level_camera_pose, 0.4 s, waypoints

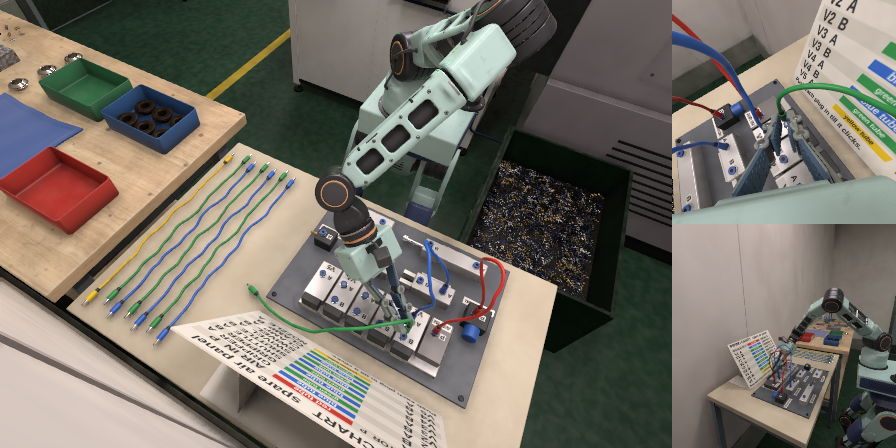R 148 684 263, 46 70 -54, -76 0 -65, 11. Base. Camera 1651, 3 82 57, 100 -4 0
R537671316546570446424500435011 B500500500

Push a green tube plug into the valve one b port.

R537673316547569445424500435000
